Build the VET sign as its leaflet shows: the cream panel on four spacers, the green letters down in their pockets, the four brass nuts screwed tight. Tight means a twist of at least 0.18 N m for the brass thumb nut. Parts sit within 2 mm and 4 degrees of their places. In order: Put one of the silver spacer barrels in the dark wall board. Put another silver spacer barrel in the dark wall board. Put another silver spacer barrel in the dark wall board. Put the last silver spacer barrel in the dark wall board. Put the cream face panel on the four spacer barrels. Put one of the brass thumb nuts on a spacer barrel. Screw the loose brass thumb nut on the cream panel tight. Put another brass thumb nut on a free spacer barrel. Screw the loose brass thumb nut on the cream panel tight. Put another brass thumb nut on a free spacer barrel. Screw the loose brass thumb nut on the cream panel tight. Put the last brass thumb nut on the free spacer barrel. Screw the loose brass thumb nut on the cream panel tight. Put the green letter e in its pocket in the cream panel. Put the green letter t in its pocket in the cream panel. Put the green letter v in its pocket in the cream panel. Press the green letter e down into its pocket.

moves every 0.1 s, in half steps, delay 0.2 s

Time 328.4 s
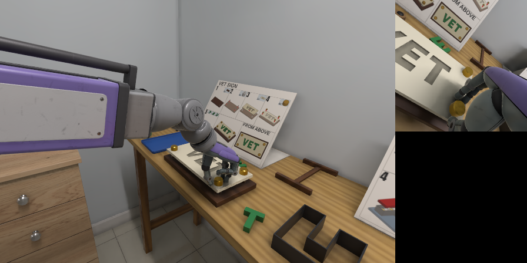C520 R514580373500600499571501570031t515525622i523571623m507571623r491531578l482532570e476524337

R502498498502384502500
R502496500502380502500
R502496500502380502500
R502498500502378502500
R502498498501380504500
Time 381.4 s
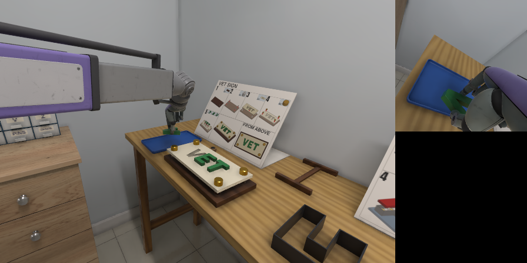C520 R475572443500600501463499593006t516536621i515582623m507533570r492529564l483530557e478519395

R564498424500482500500
R564502424498482500500
R561506427498482500500
R553510437498484500500
R539516451498488500500
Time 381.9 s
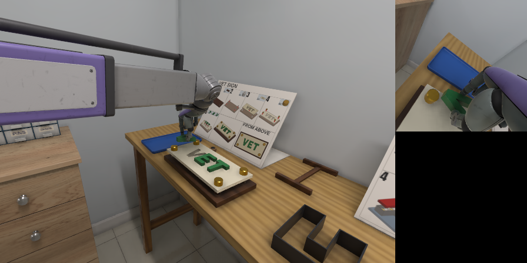C520 R492572423499600501448499585006t516536621i515582623m507533570r492529564l483530557e495519381

R523524471
R509530486
R503520495
R500508498
hold
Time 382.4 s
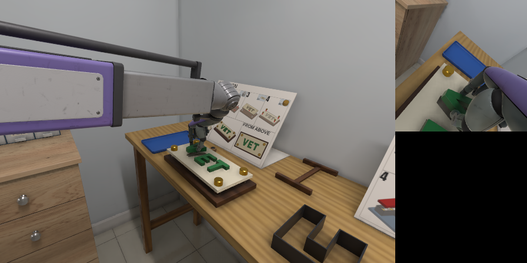C520 R498578416499600500443499582006t516536621i515581623m507533570r492529564l483530557e500524377

hold
hold
R501498496502498498500
R503498493504498497500
hold
R501498496
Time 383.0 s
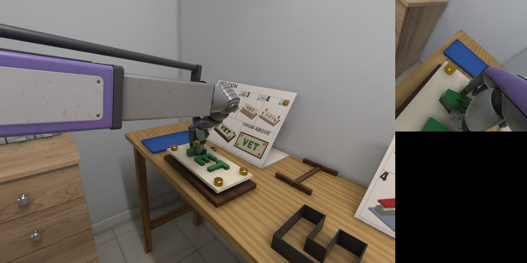C520 R498579416500600500443500582006t516536621i515581623m507533570r492529564l483530557e500524377

hold
hold
R499500496502500500500
R499502496502502500500
R500504498t502510497i500489500m500500499
R500506498
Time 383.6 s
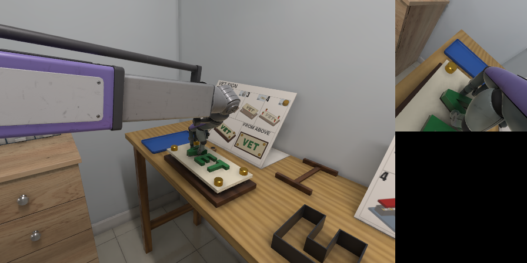C520 R498579416500600502443499582006t516536621i515581623m507533570r492529564l483530557e500525376

R500504498
hold
Rt500508497i501491500
hold
hold
hold
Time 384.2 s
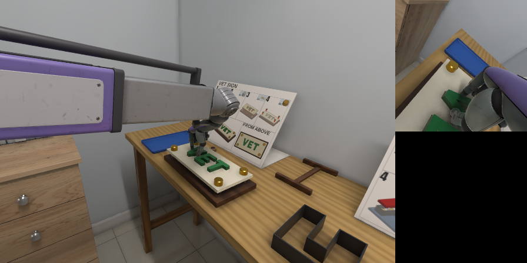C520 R498580416500600502443499582003t517537621i516580623m507533570r492529563l483530557e500526376

Rt499507498i500492500
Rt500503499i500497500
Rt500499500i500502500m500500501r500500501l500500501
Rt500498500i500502500
Ri500502500
Rt500498500i500502500
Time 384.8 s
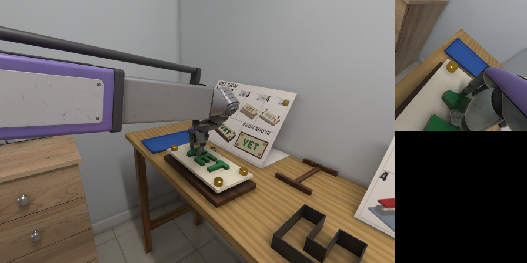C520 R498580416500600502443499582006t517536621i516581623m507533570r492529564l483530557e500526376

Rt500495500i500504499m500500504r500500503l500500503
Rt499492500m500501507r500501506l500500506
Rt499490501i499503500m500502509r500500504l500500504
Rt499490501m499502508r499502507l500501507
Rt499490501m499502507r499501506l500502506
Rt500490500i500499500m499501505r499501503l500501503
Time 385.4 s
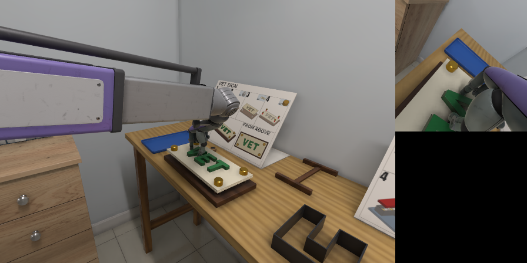C520 R498580416500600502443499582016t516528621i515585623m507534578r492529570l482530562e500526376

Rt500488500i500498500m500501503r500501503l500501502
R501500496t500487500l500500502
Rt500486501i500498500
Rt499485502i500497500
Rt499484502i500497500
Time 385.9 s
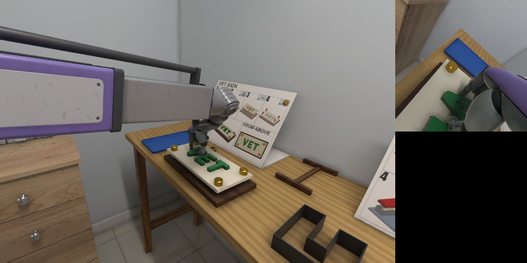C520 R498580416500600502443499582020t516525620i515584623m506535584r492531576l482531568e500526376

Rt500483502i500497500
Rt500482502i500497500
R504488491t500481502i500497500
R506472489i500497500
R503462485504504497500t500482501
R498462480505508497500t500483500
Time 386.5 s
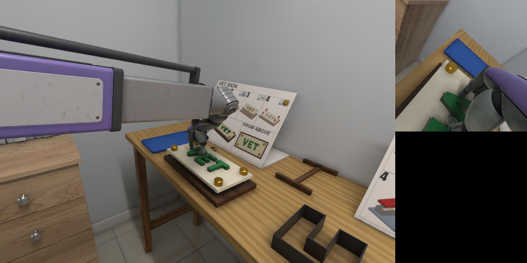C520 R498578416501600502443499582020t515522621i515579623m506535584r492531576l482531568e500524376

R488458472511514494500
R480448463515520493500t502485499i500505500
R473440456518524490500t502488498i500507500m500501501r500500501l500501502
R471434457520526490500t500499500m500501502
R469432457523526491500t499506501
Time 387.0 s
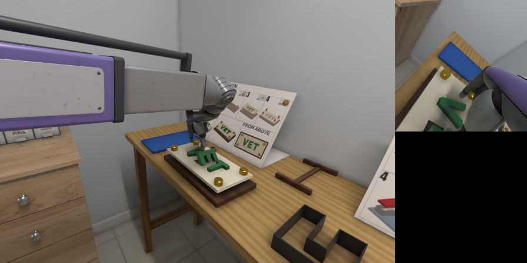C520 R495566410507599511454494589041t516503621i516581623m506536584r492531577l482531569e491515363

R471432455523526491500t499509502
R476442460521522492500m500500501
R480454469517518495500
R488474482510512498500
R496488491
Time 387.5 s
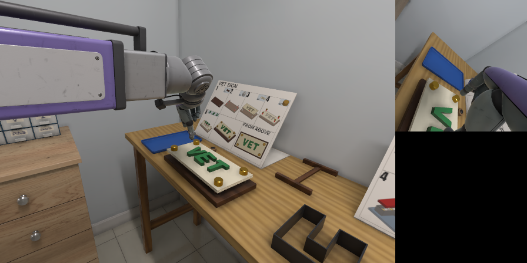C520 R490552402517596524471481594036t515509622i516584623m506536586r492531578l482532570e475507345

hold
hold
hold
R508512511
R519526525
R532542538
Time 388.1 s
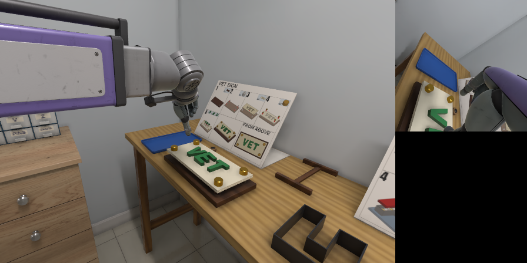C520 R489551401518595526474479594035t515510622i516584623m506536587r492531578l482532570e473507344

R538552546502500500500
R540556549
R538558549
R533554540
R522552528
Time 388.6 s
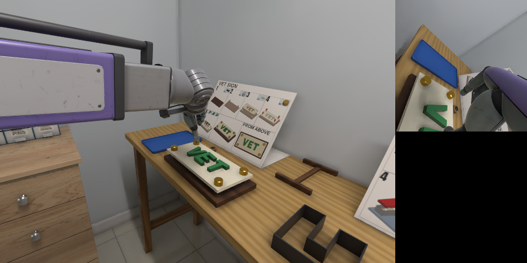C520 R498563412518595527474478594035t515510622i516584623m506536587r492531578l482532570e483518355

R513544514
R505538505
R502526500
R499516496
R499508496
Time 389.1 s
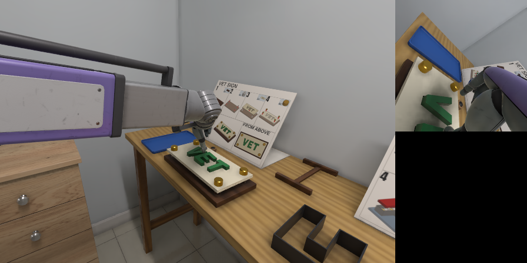C520 R501574417518595527474478594035t515510622i516584623m506536587r492531578l482532570e486527360

R502506498
hold
R504504497t502498501
Rt503497501
R504506497
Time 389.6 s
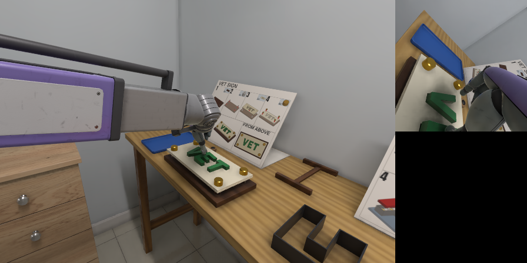C520 R501575416518595526474479594033t514512621i516584623m506536587r492531578l482532570e486527360

Rt503495501
R502508498
R502510498t503493501
R502512498
Rt503491501
hold
Rt504489501
Rt504488501
hold
R502502500t505487501
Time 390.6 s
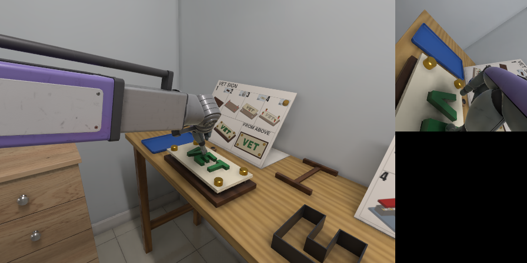C520 R501575416519595526474479594032t514514621i516584623m506536587r492531578l482532570e486527359

R502490500
R503480493497496496500
R505472485488490490500t499502500
R506480476481484485500t497507500
R507490472476480482500t497508500
R506496468472480483500
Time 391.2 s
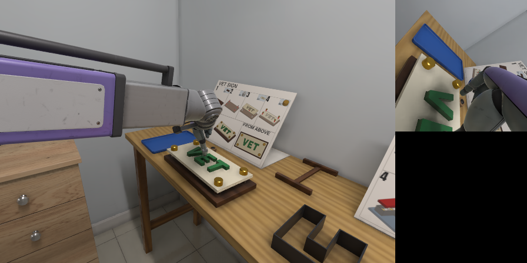C520 R502572414521595522469485594041t518504622i516584623m506536587r492531578l482532570e487522360

R506500468470480483500
R506502470470480483500
R507508472473480485500
R506514478477486488500
R504520487487492494500
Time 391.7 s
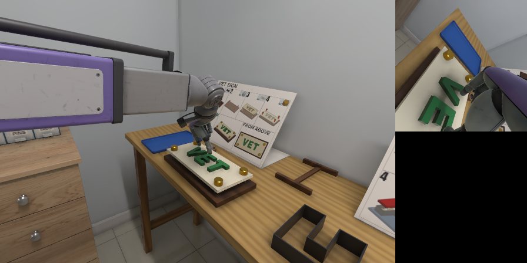C520 R504572406534594503452514586035t515510622i516584623m506536587r492531578l482532570e487517364

R501524494493496497500
R499526496
R499520496
R501508496
R503500493
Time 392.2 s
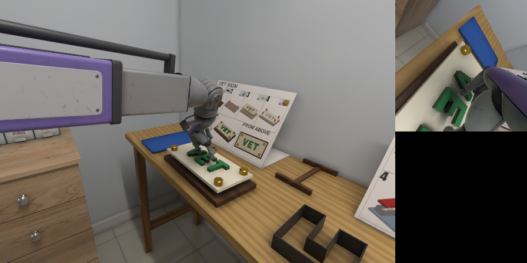C520 R505578404537593498449521583035t515510622i516584623m506536587r492531578l482532570e487520365

R505498493
R505498493
R503498493
hold
R501498496i499500500
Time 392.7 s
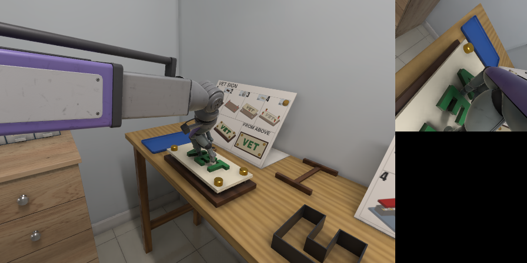C520 R506578403537593499449521583036t515510622i516585623m506536587r492531578l482532570e488521364

hold
R498498500i499499500
R496498503i500498500
R495498505
hold
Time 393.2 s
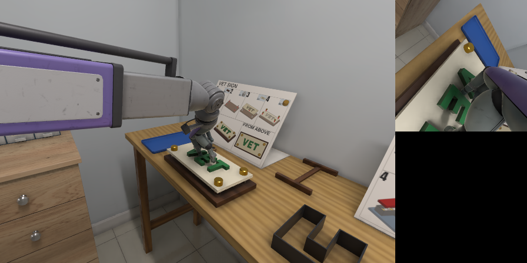C520 R506578403537593499449521583035t515510622i515586623m506536587r492531578l482532570e488521365

hold
Ri500501500
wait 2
R498492500
R498482500
R498466500
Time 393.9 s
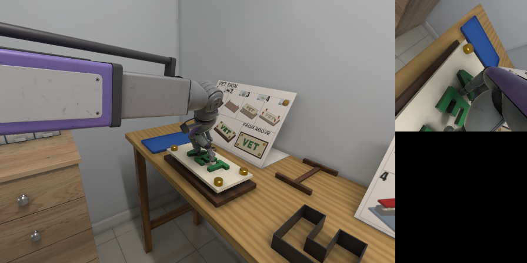C520 R505577404537593499449521583035t515510622i515585623m506536587r492531578l482532570e487520365

R497454496502502502500
R494454491507504503500
R491458484511508504500
R484452473518514509500
R478442463523518512500
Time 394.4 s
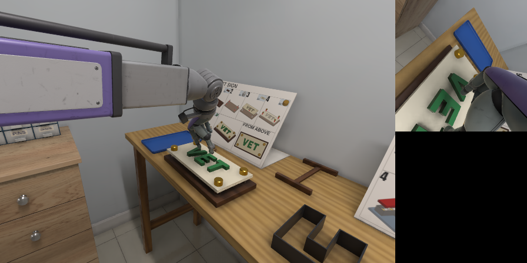C520 R503568403535594502452516586035t515510622i515585623m506536587r492531578l482532570e486513362

R476436460525522515500
R476436460527522515500
R476436460528522517500
R476438460526522517500
R481446465522520516500
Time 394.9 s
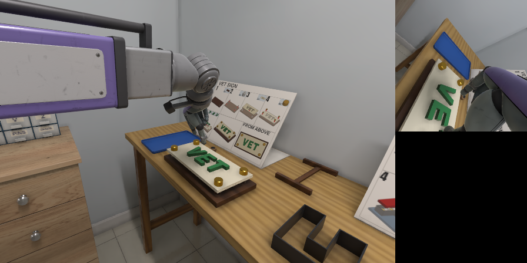C520 R498554395526595516466494594035t515510622i515585623m506536587r492531578l482532570e480506345

R484458473517514513500
R491476485510508508500
hold
R500498498
hold
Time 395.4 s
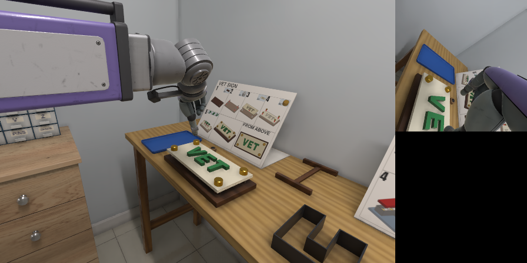C520 R494546390519595525477480595035t515510622i515585623m506536587r492531578l482532570e476502335

hold
hold
hold
hold
hold
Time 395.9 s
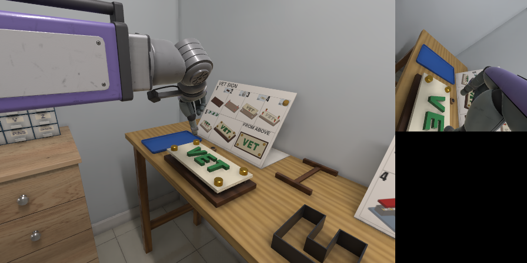C520 R494546390519595525477480595035t515510622i515585623m506536587r492531578l482532570e476502335

hold
hold
hold
hold
hold
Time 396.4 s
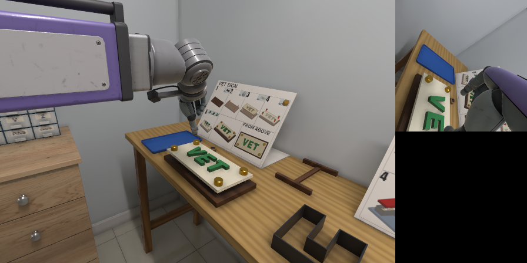C520 R494546390519595525477480595035t515510622i515585623m506536587r492531578l482532570e476502335

done
